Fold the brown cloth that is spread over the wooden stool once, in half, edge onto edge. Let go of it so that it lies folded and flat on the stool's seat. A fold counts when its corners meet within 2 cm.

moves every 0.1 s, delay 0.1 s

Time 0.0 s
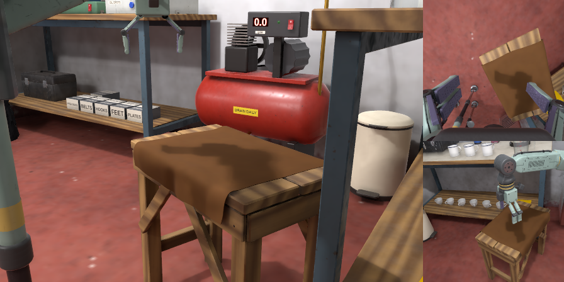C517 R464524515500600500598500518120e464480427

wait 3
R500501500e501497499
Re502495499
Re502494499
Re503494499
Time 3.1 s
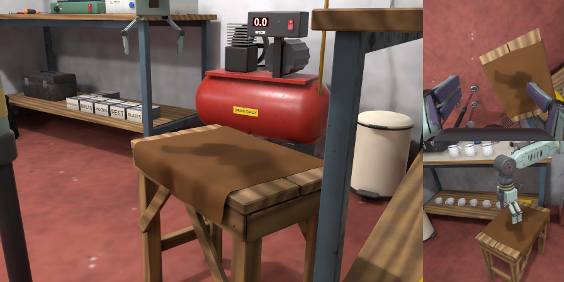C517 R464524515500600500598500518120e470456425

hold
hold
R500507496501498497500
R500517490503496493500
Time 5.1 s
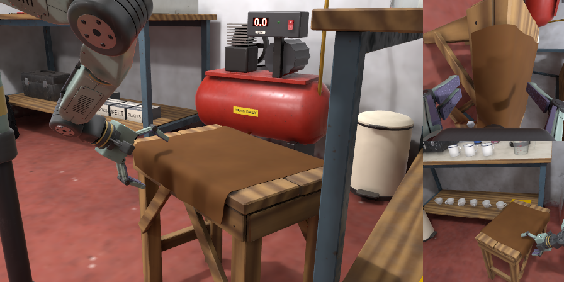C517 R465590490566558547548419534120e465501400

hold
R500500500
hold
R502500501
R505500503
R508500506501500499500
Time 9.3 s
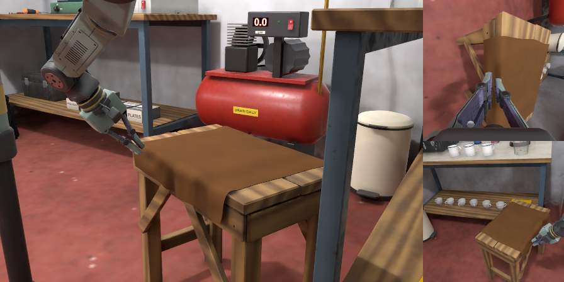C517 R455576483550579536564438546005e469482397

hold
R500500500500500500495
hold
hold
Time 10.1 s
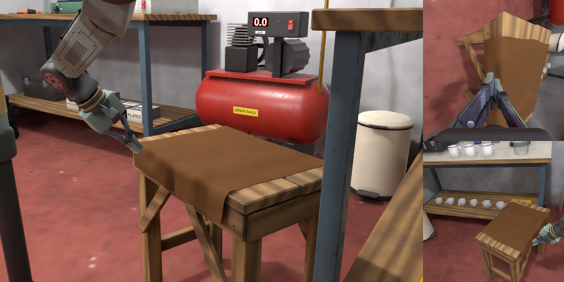C517 R454576483550579536564438546000e469482397

R497503498501500498540
R497505498502500497500
R499505499503500496540
R501506500503501496540
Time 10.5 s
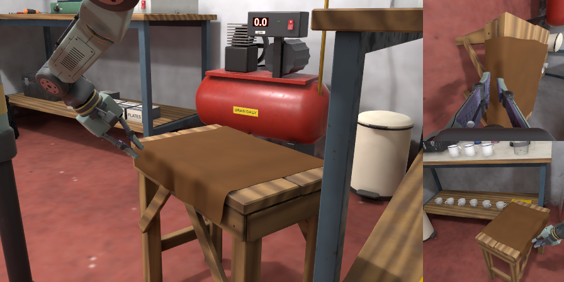C517 R454578482553576538562435544022e468486397

R502507501503500495540
R503508503503500495535
R504507503504500495540
R505507504504500495500
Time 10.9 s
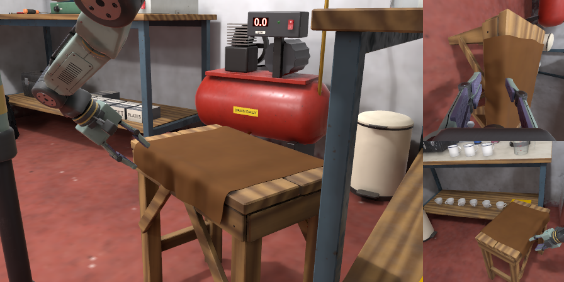C517 R455581483559570541557428540058e467491397

R505507503503500496535
R505507504503500496500
R506507504503500495530
R507508505504500495500
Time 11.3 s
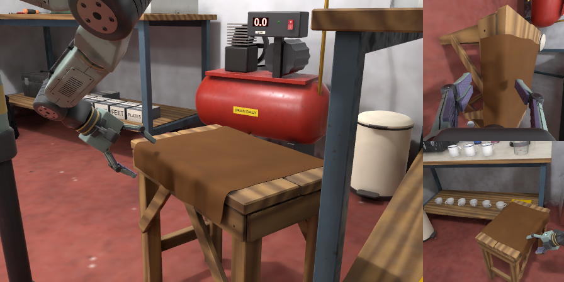C517 R457584485563564544552423537093e466496398

R508508506504500495527
R509508506503500496500
R509508506503500496500
R509508507503500495500
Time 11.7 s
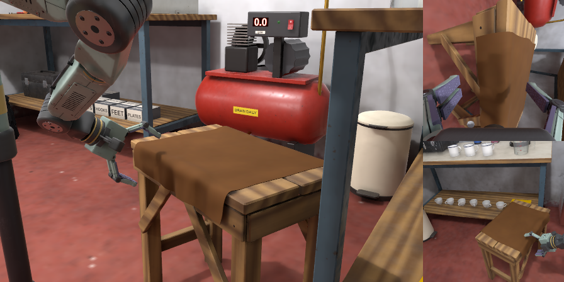C517 R461587487567557547547418533120e465500400

R510508507504500495500
R512505508504500495500
R512501509504500494500
R510500508503500495500
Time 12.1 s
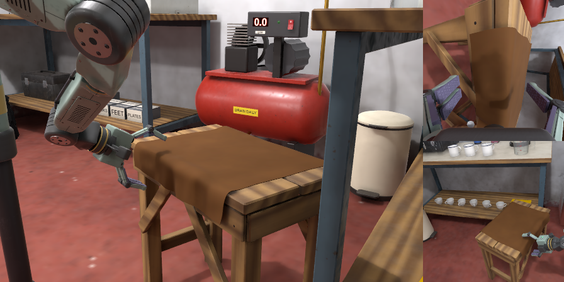C517 R466589491571549550540413528120e463504402

R507500505503500497500
R506498504502500497500
R506496504502500497500
R505492504502500497500
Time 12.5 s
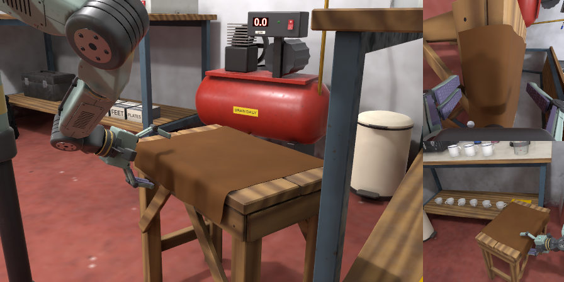C517 R468589493574544551536410525120e463505403

R504489502
R501487500
R500487499
R499488500
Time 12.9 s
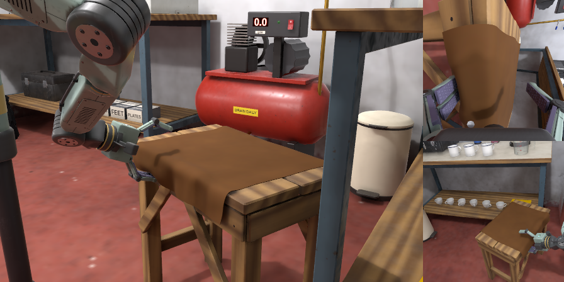C517 R469584493574543552535409524120e464503402

R499488500
R500490500
R500494500
R500497500
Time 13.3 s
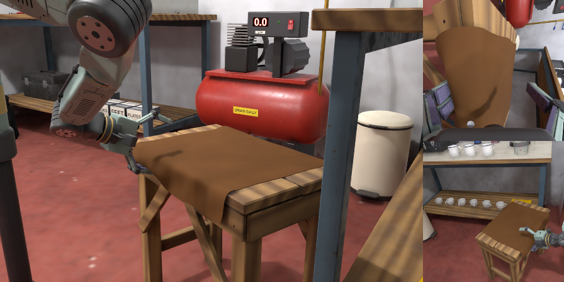C517 R469580493574543552535409524120e465500401

hold
hold
hold
hold
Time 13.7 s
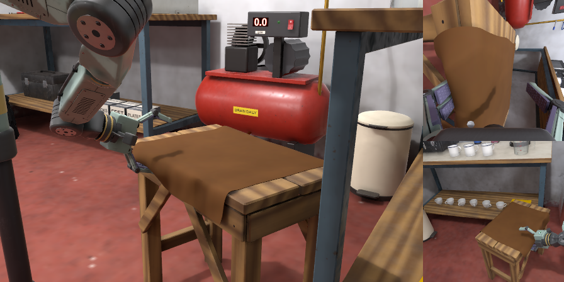C517 R469579493574542552535409524120e465500401

hold
hold
R498501498500500501497
R496502497499500501488
R494503496498500502500
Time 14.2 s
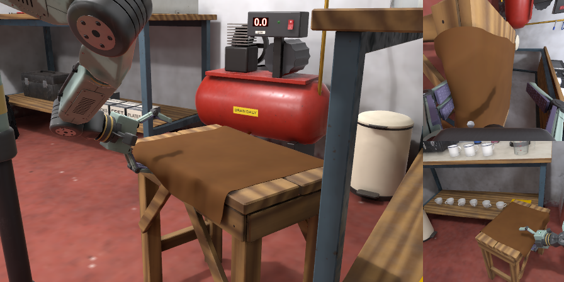C517 R468580492574543552536410524117e465500400

R494502496498500503481
R494501496498500503500
R495501496498500502477
R495501496498500502500
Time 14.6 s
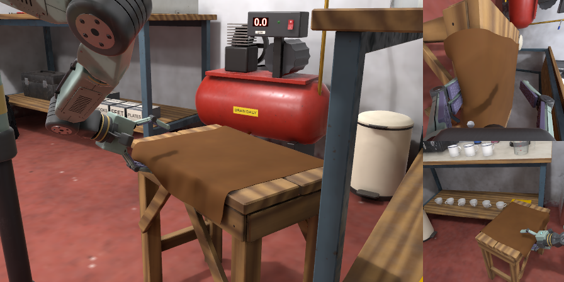C517 R466580491572547551539412527093e465500400

R495501496499500503479
R494501497498500503500
R495500496498500503477
R495499497498500502500
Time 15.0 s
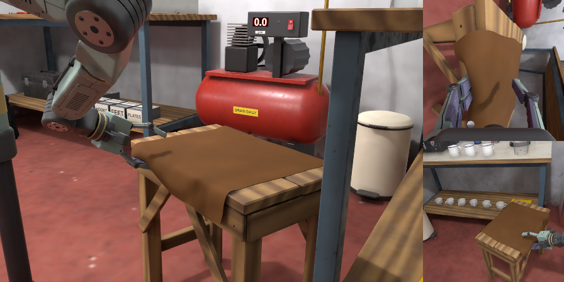C517 R464581489570551549542414529067e465498399

R495499496498500503479
R493499496498500503500e503493501
R493499495498500503477e502494500
R493499495
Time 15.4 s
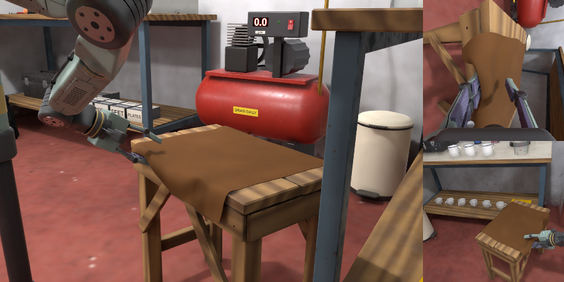C517 R461580488568555548545417532040e466496399

R494498495498500502479
R494499495498500503500
R494499496498500503483
R495499497498500503500
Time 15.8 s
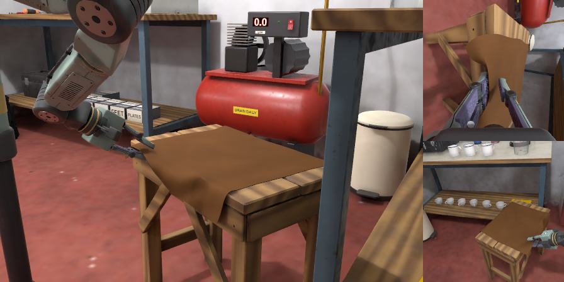C517 R459580485566559547548419534013e466495397

R497499498498500502495
R498499499
R498499499500500501500
hold
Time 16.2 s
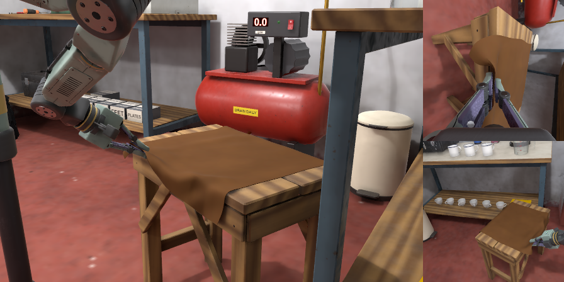C517 R457579485565561545550421535002e466494397

hold
hold
hold
hold
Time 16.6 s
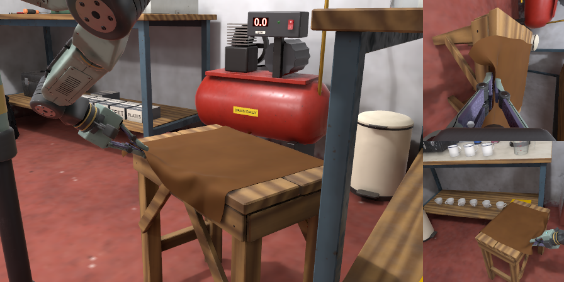C517 R457579485564561546550421535002e466494397

hold
hold
hold
hold
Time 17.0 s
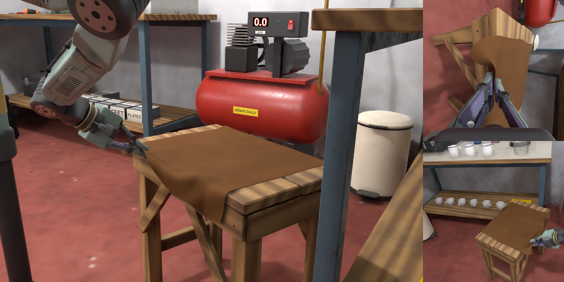C517 R457579485564561546550421535002e466494397

hold
hold
hold
hold
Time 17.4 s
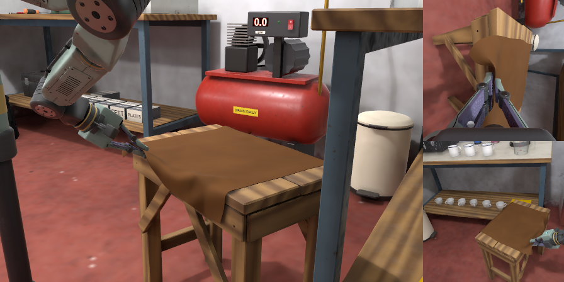C517 R457579485564561546550421535002e466494397

hold
hold
hold
hold
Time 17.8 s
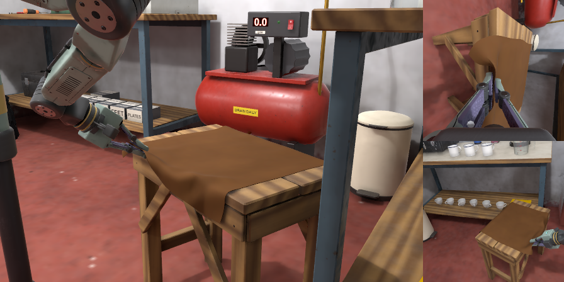C517 R457579485564561546550421535002e466494397

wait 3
R499500499496500503500
R497499499491501508500
R495497498485502515500
R492496497480503520500
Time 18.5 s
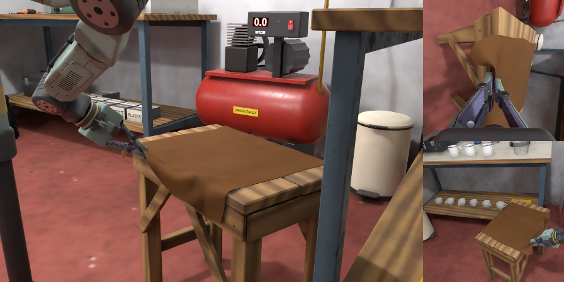C517 R456579484560570539556428541002e468489399

R490495496476504524500
R488496497475504526500
R483498497475503527500
R478500496476502528500
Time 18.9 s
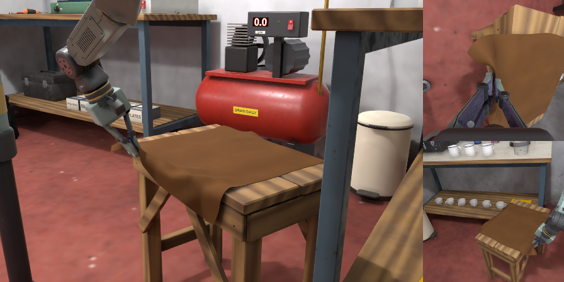C517 R452577483533594510577467555002e471476409

R470504495477501528500
R466508495480501527500
R463509494483500524500
R466508494486500520500
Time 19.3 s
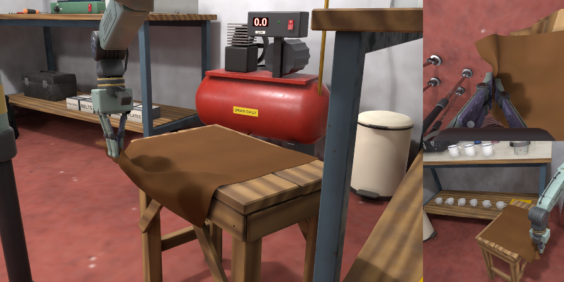C517 R440580481495598480581516557002e471480418

R473506494490500514500
R482505496494500509500
R491502498497500504500
hold
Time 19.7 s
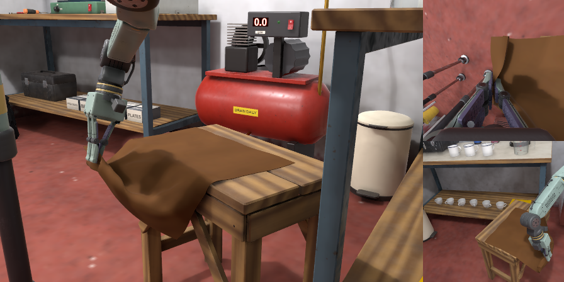C517 R430582479478592468576537554002e470486422

R500500500
hold
hold
hold
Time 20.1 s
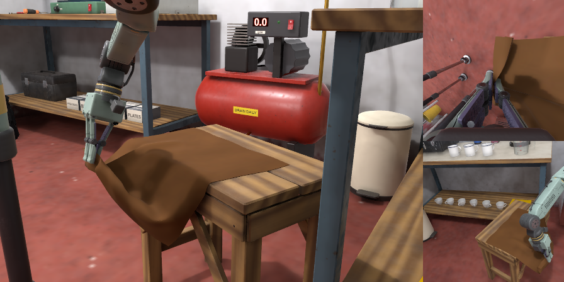C517 R429582479478592468576537553002e470486422

hold
hold
hold
hold
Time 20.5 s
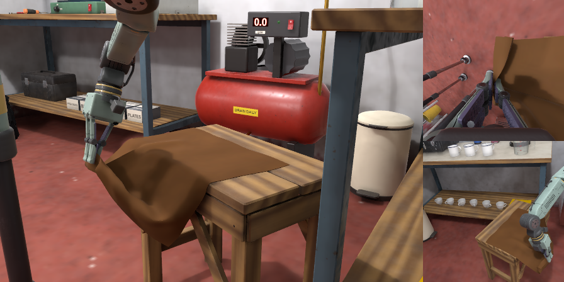C517 R429582479478592468576537553002e470486422

hold
hold
hold
hold
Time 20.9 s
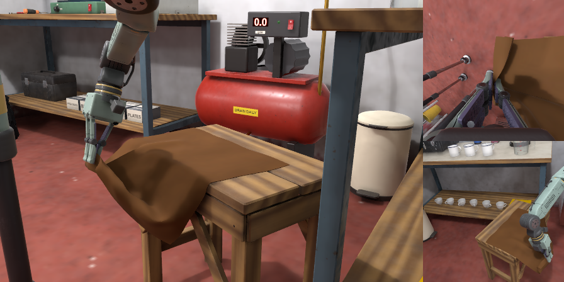C517 R429582479478592468576537553002e470486422

hold
hold
hold
hold
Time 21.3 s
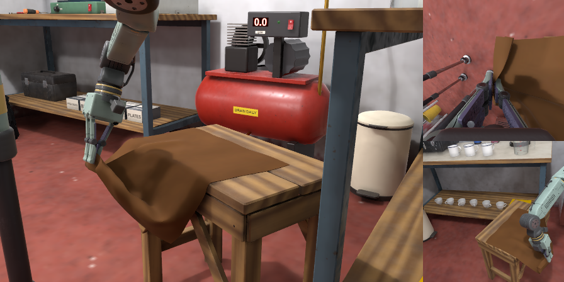C517 R429582479478592468576537553002e470486422

hold
R501492501
R503481503
R506466507
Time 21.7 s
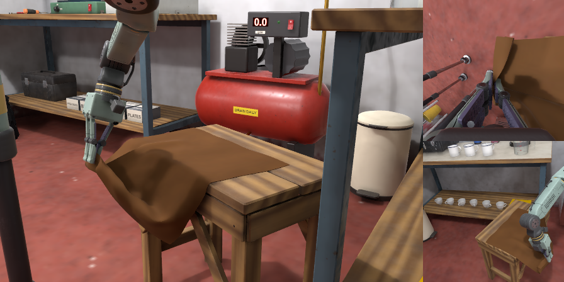C517 R430580479478592468576537553002e470484421

R509454510e503474501
R514448513500500500500e503469501
R518447516501500499500e502468501
R523449519502500497500
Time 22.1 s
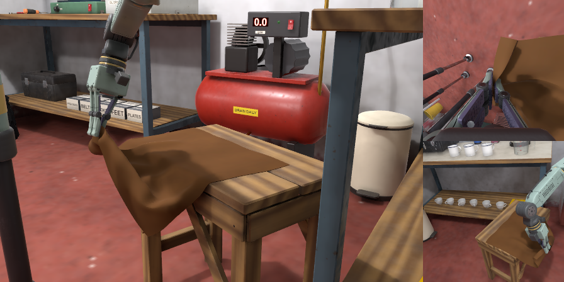C517 R434561484478592468576536554002e471472421

R527452522503500496500
R532458525503500495500
R538463529504500493500e497475512
R541474532505500493500e497482514
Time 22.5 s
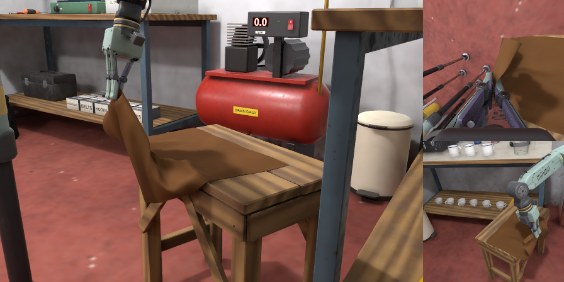C517 R446542493485595472578529555002e471461424

R545483535505500493500e496488518
R546497535505500493500e496498522
R546508535505500493500e496505524
R544520533504500493500
